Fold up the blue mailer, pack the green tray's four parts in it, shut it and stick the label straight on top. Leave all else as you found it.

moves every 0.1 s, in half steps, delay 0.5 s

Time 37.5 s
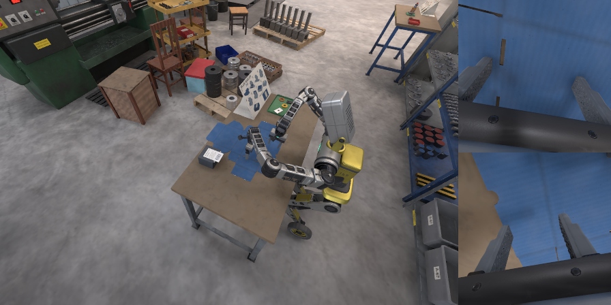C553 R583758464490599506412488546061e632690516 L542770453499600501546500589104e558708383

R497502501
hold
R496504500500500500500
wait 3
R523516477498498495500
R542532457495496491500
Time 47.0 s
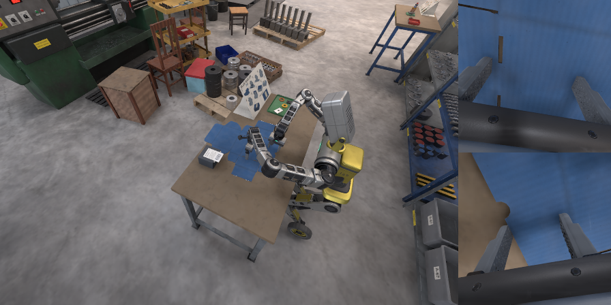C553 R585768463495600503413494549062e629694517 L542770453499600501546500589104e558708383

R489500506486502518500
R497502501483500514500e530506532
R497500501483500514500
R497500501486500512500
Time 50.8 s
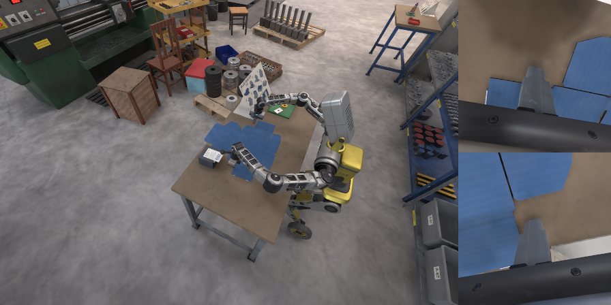C553 R555770529487599505409486539000e634709528 L510770425487599505540500592000e558711363

R531506483498506499500 L511504494500506500500
R531506483499504497500 L511504494
R531506483499504497500 L512504492499504497500
R531506483499506497500e519488510 L512504492499506497500
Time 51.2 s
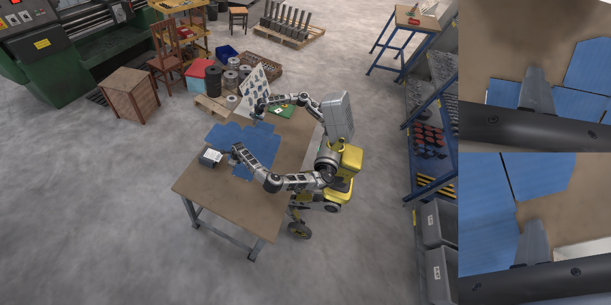C553 R556770528487599506410486540000e634709529 L510770425487599506541500591000e558711363

R529506482499506497500 L511504494498506499500
R520506489 L509504495
hold
hold
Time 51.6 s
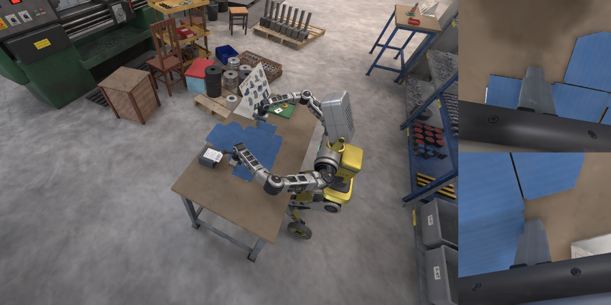C553 R562770525486599507411485544000e639707532 L512770424486599507544500590000e559711360

hold
B496500500
B486500500
B472500500
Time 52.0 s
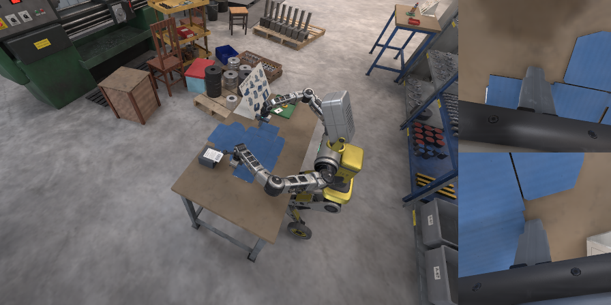C553 R566770523486599507413485546000e643705534 L513770423487599507547500588000e559711359

B459500500
L504504495499500497500 B449500500
R507506494 B442500500
B440500500
B443500500
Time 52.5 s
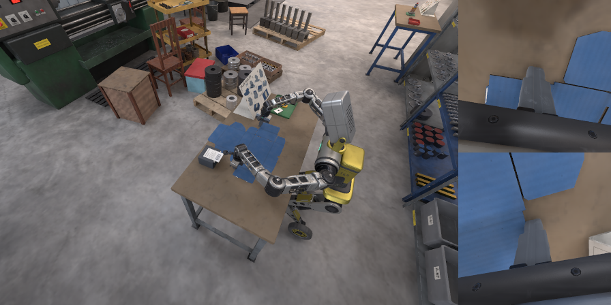C553 R567770522487599507413485546000e645705533 L515770422487599507547500588000e561711357

B450500500
B460500500
B473500500
B488500500
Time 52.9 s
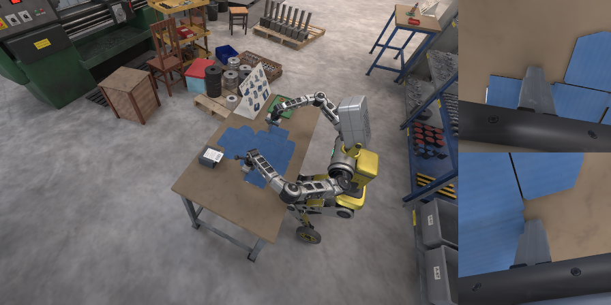C553 R587770512487599507413485546000e664705523 L534770412487599507547500588000e580711347

hold
hold
R500468489501500503500 L506470518497500497500 B499500500
R505438474502500505540 L514442539495500491540
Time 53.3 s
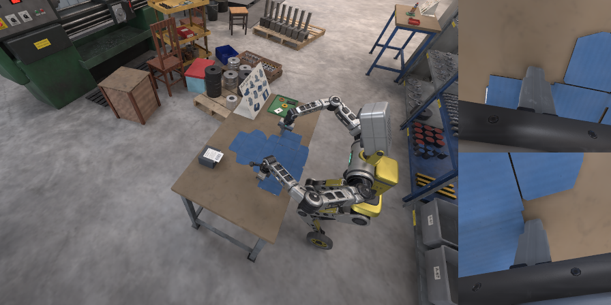C553 R607770501487599507413485546000e684705513 L554770401487599507547500588000e600711337

R524446445503500508540 L537448561493500486540
R536478422505500509540e520468500 L556482578489498480540
R538494412505500509532e513468495 L563500586486498477540
R541494409504500510500 L567500583486500477540
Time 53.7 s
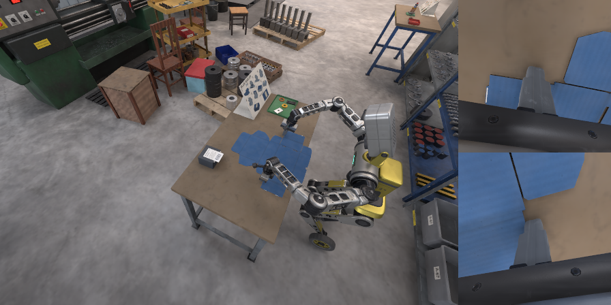C553 R610770499488599507413486546000e686705511 L557770399488599506547500588000e603711335

R543494410504500510500 L569502584486500477536
R543494410505498509500 L565506582488500477500e519510604
R541494409505498509500 L547524559492500483500
R540492411505500509500e478464465 L525542533495500491500
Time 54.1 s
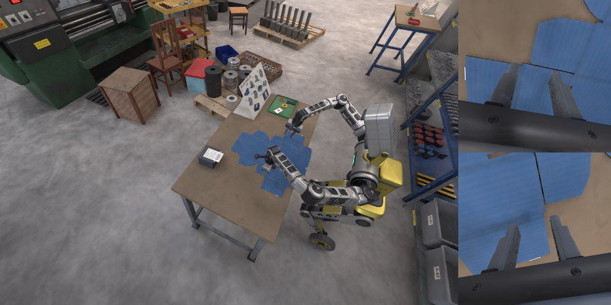C553 R615761488482598510413480546040e691699511 L565762412499600500546500589040e602707349

R541494409505500509500e473462456 L510542513498498495500
R541496409504500510500e467466449 L502530505
R539498412504500510500e463468443 L500522500
R536506422503500508500e463474439 L498528499
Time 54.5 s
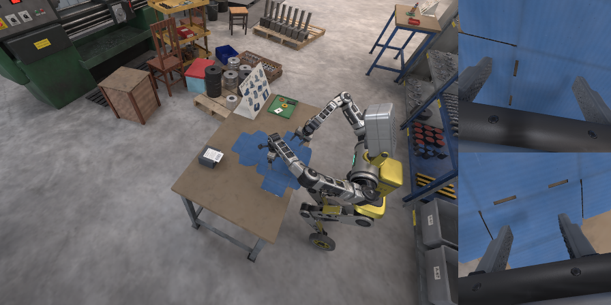C553 R624760468475596513415471544060e691693508 L580762430517598490546501589104e604709372

R519528451502500505500 L498530499
R500548480
R490556498
R485552504
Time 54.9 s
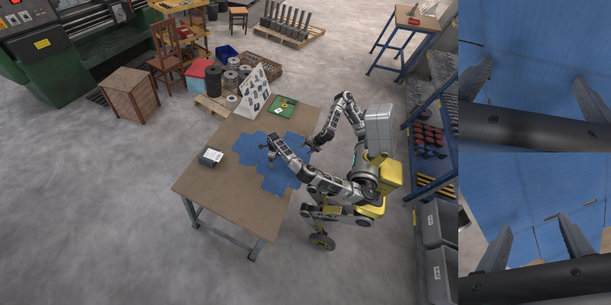C553 R634758448467593517418463543060e685685499 L583769434522597488546501589103e605713378

R480536511
R477516512
R481496509
R489480506
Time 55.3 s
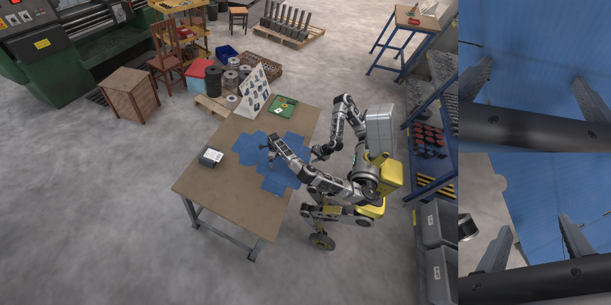C553 R639763436462591520420458542060e677683488 L583769434521597489546500589103e605713377

R484466506499500497500
R481458509496500494500 L501530498497502501500
R476454511493500491500 L501530498
R470458513494500489500e517492512
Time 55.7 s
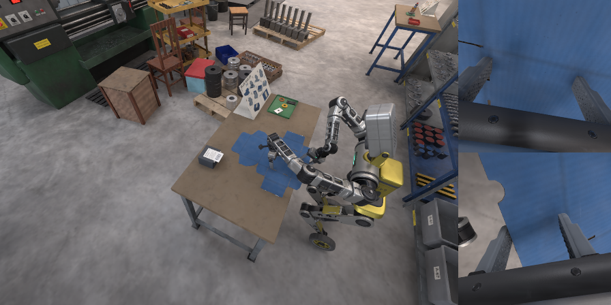C553 R635771438463591519420458542060e674688489 L583769434522597489546500589103e605713377

R474474511496500494500
hold
R486498503498502504500 L503530497
hold
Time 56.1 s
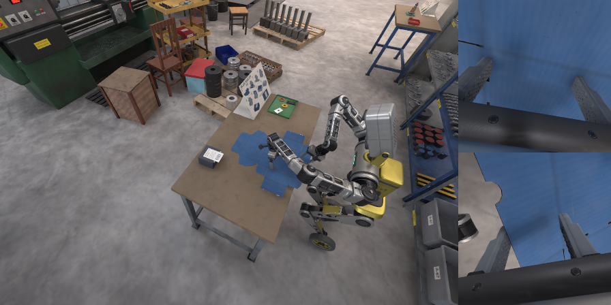C553 R634765438466593518418462542061e676687491 L583769435521597489545500589103e605713377

hold
R496512500502500505500
R502524496503500508500 L503526497
R507528494503500508500 L504508495
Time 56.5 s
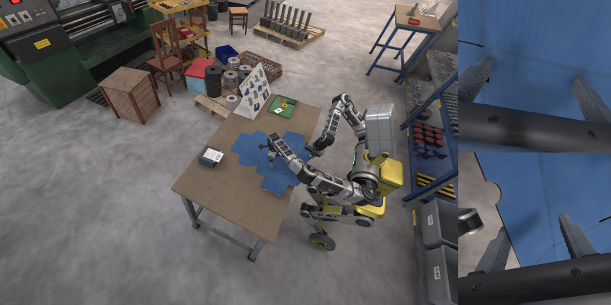C553 R632760440473595515415469543061e679686493 L583769435520597490545500589103e605713377

R509526495503500508500 L512490492
R505516498 L537486474494502499500
L555490463495500502500
L541508470e491484459
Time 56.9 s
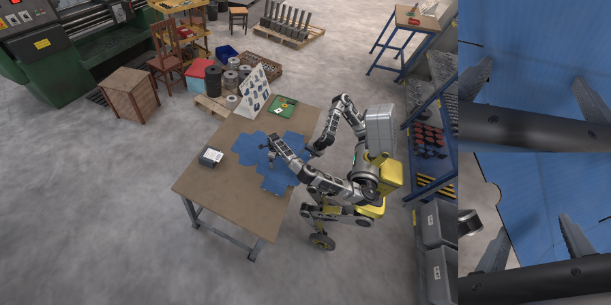C553 R632760440471595515416468543060e679686493 L583769435520597490545500589103e605713377

L516522487e496498483
L503526497
R497500501 L503532497
R490490504 L503532497
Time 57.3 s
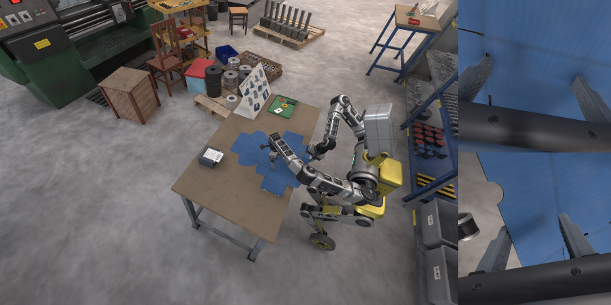C553 R634766439467593517417463542060e677686491 L587768432521597487545502589104e604712373

R481476509
R475464513498500499500
R470458515499500497500
R466458518501500503500
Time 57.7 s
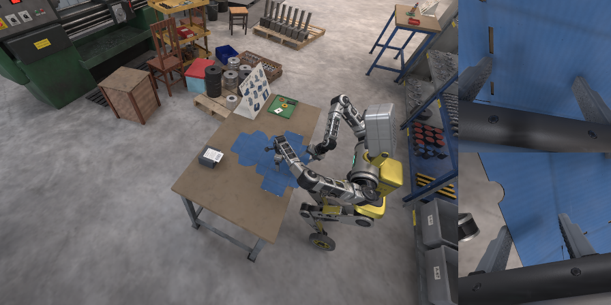C553 R634765439467593517417463542060e677686491 L592769429520597488545502589103e603710367

R464460519503500508491e513484499
R458466521504500510500e510484496
R458472521505500509500
R471484516
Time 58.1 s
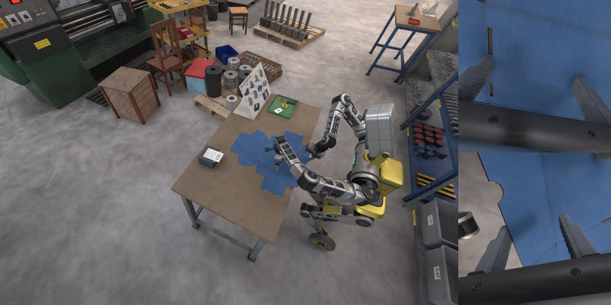C553 R632761440468594516416465542061e679686492 L592769429520597489545500589103e602711366

R488494508501500503500
R495498502
hold
hold
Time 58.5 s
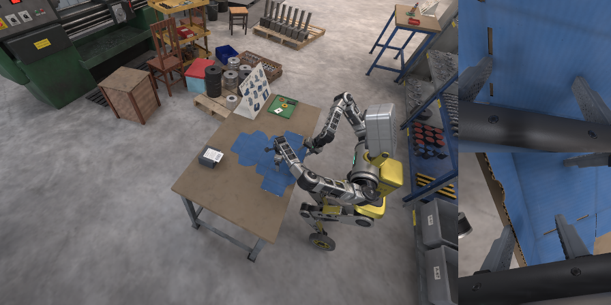C553 R626753443466592517418462541052e681683493 L592769429520597489545500589103e602711366

hold
R474502515502500505486
R454508526503498508500
R451520529503498508500
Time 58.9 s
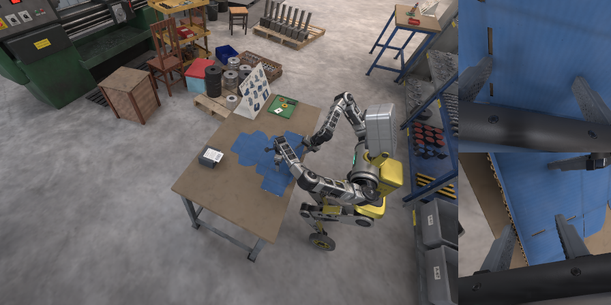C553 R622751445464591519418459541052e681683493 L592769429520597489545500589103e602711366

R457526525504500506492
R464530517503500503500
R472528514
R478528510
R481530509
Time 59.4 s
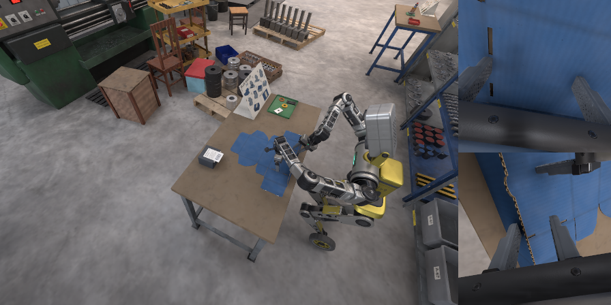C553 R617751448460590520420456540038e680684493 L592769429520597489545500589103e602711366

R481534509e490512498
R480540511e490512498
R483536510
hold
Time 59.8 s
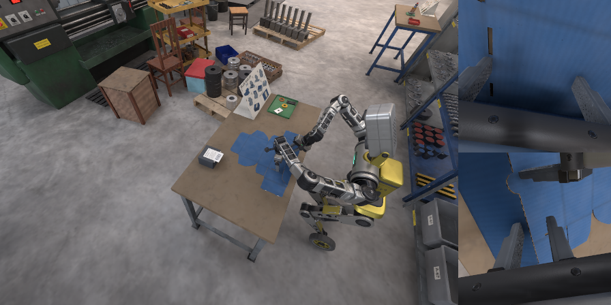C553 R610756451458588521421453539031e677688493 L592769429520597489545500589103e602711366

hold
R489526506
hold
hold
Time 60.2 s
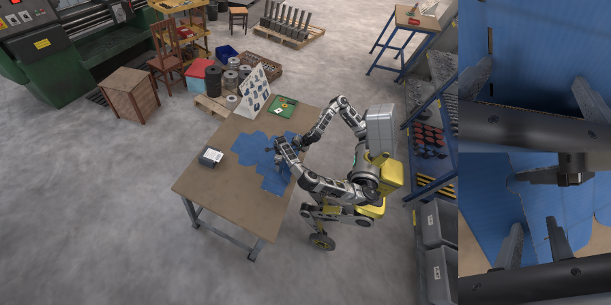C553 R608759452458588521421453539031e676689493 L592769429520598490545500589103e602711366

hold
hold
hold
hold
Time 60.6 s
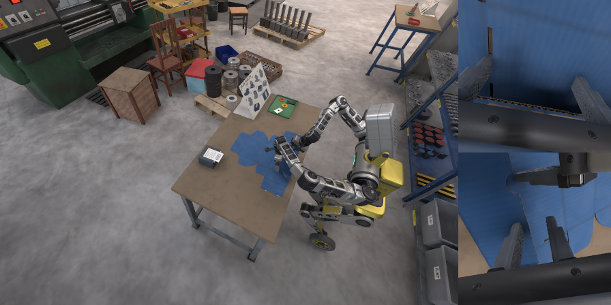C553 R608760453459589521420454539030e676690493 L592769429520597490545500589103e602711366

hold
hold
hold
hold
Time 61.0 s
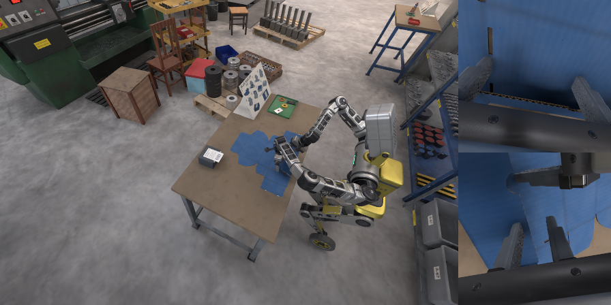C553 R607761453459589521421454539030e675690493 L592769429520597490545500589103e602711366

hold
hold
R494516504494500504500
R493522506489500506500
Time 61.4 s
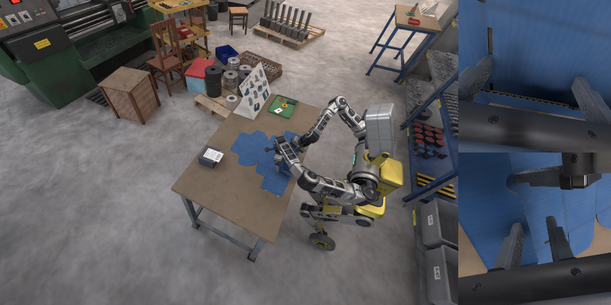C553 R607761453458589521421453539030e675691493 L592769429520597489545500589103e602711366

R491524505484500506500
R491528505486500507500
R491526505491500505500
hold
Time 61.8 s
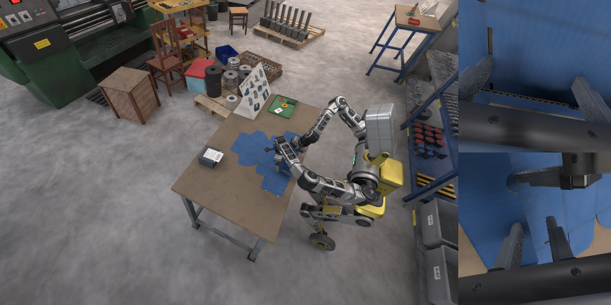C553 R607761453458588521421453539030e675691493 L592769429520597489545500589103e602711366

hold
hold
hold
hold
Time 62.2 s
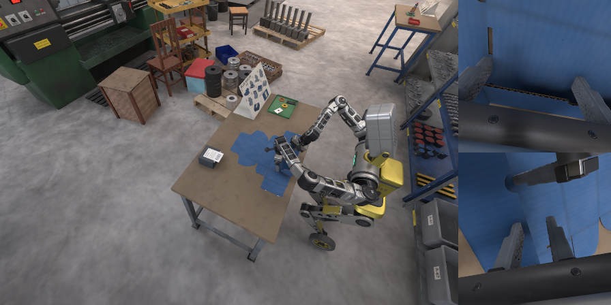C553 R607762453453588512423453543030e678693498 L592769429520597490545500589103e602711366

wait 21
R517486492501500498500
R540452482502500494500
R558446486497500481500 L502530496
R559454499491498470500
R560466506487496464500
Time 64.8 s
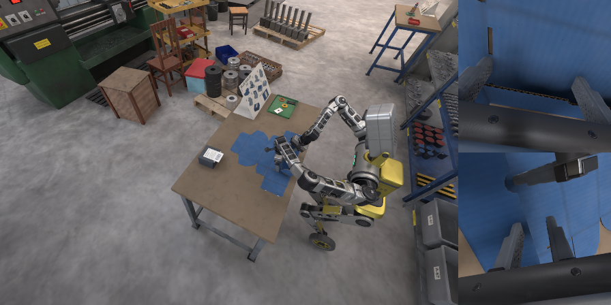C553 R607762453454588512423454544030e678693498 L592769429520597490545500589103e602711366

R564472508487498464500e526492515
R582482511492498468500e535490519
R599494512498498475500e544492525
R590522514506500481500
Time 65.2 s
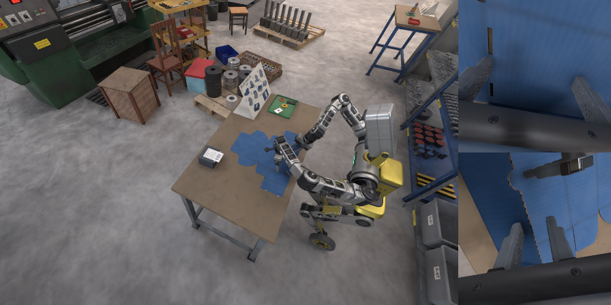C553 R616753451462592511419461544030e683688500 L592769429520597489545500589103e602711366

R565554515513500484470
R533580514519500486500
R508588512520500489500e455514479
R498558506
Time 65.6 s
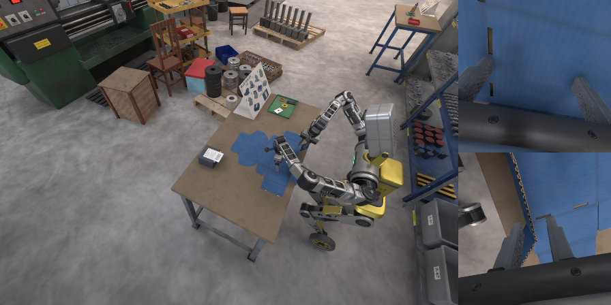C553 R629748453483598504412483544030e688687503 L592769429521597489545500589103e602711366

R497520501503500497500
hold
hold
hold
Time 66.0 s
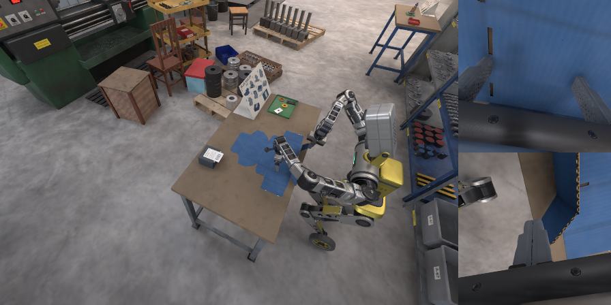C553 R644757456494599513410489543000e690688505 L592769429521597489545500589103e602711366

hold
R497502503
hold
R497502503500500500500
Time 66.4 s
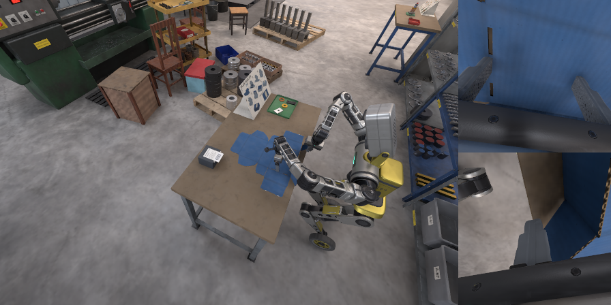C553 R644765457497598518410489543000e686690503 L592769429521597489545500589103e602711366

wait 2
L499510497496500505500
L495492496499500513500
R500500500 L487490495508500523500
L483494495515500526500
L484508496513500521500
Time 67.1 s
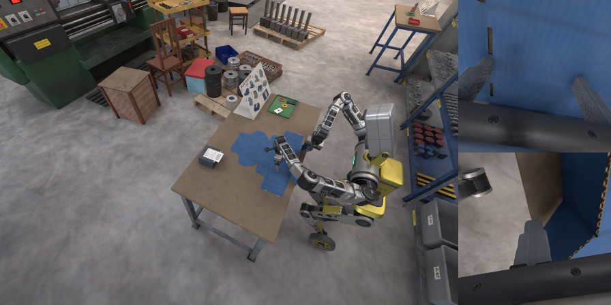C553 R644765457497598518410489543000e686690503 L592769429521597489545500589103e602711366

R498504504501502503500 L490520498509500515500
R500512520500510511500 L494526499
R500518537500518522500 L496528498501500503500
R491514542494520524500 L498530499
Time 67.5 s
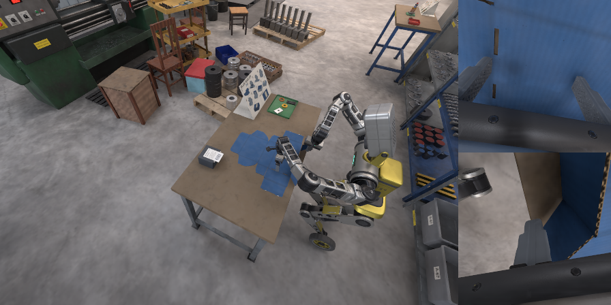C553 R644765457497598518410489543000e686690503 L590768428509599494545502589104e602708363

R481506540488520523500
R476504536484520522500
R472504529480520517500
R468502523476520511500
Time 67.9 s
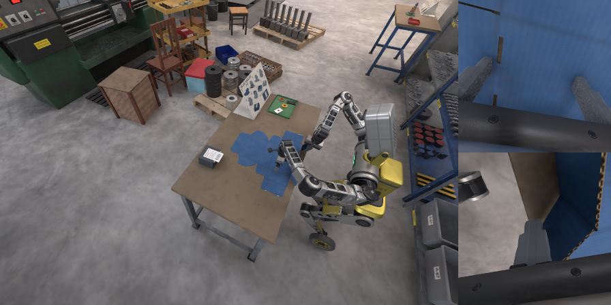C553 R644766460492598519413484547000e687690504 L589770428500600500545500590104e602708357

R464502519473518506500
R460502511472518499500
R459502504473518493500e487512499
R455502498476518485500
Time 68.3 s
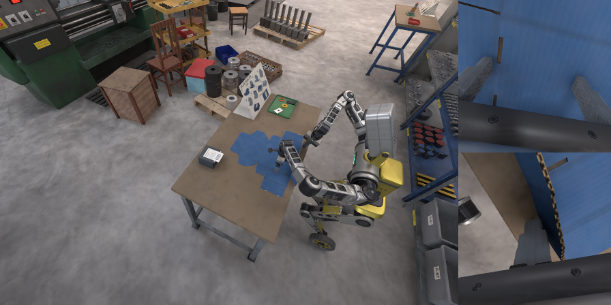C553 R640767468477597511425475562000e697694512 L589770428499600500545500590104e602708357

R455502489480518481500
R458502480486520477500
R463502474493520475500
R468502463496522479500
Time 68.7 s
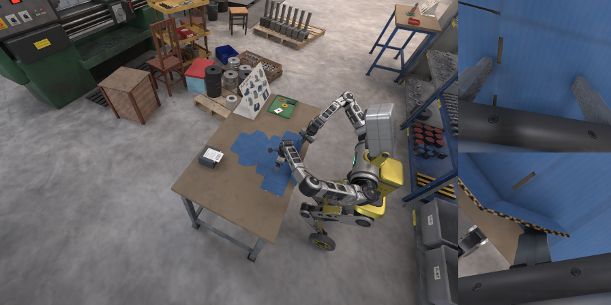C553 R632767471476597495436488576000e702700517 L589770428500600500545500590104e602708357

R477502453496524483500
R487504449494526484500
R496504448489524485500e472496475
R505502457488520486500e483496484
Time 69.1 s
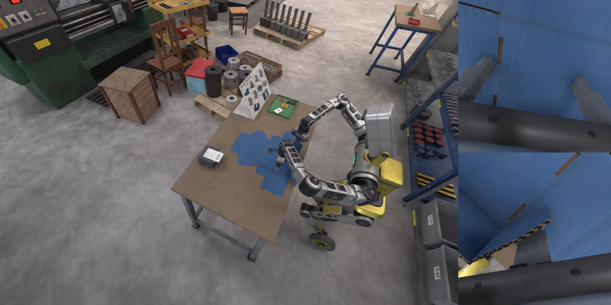C553 R624767468490598485448507585000e692701513 L589770428500600500545500590104e602708357

R509500469492516488500
R505502483495508491500
R497502497499504497500
R476500510503512503500
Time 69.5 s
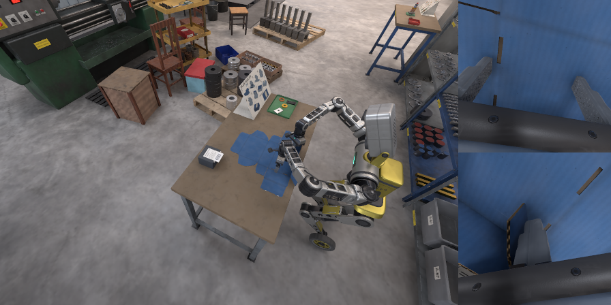C553 R620767457500598482466517592000e681701505 L589770428500600500545500590104e602708357

R459498520507524509540
R453498528509530510540
R456496536509530508540
R464498548507530503520
